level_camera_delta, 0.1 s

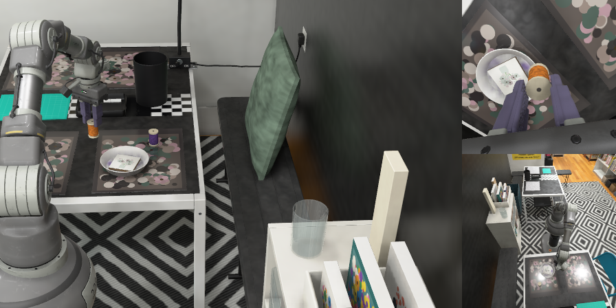R -385 1094 1875, 0 100 1, -88 -1 47, 31. Camera 1257, 1 54 84, 100 -3 0

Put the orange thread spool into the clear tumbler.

R539453457499503500495
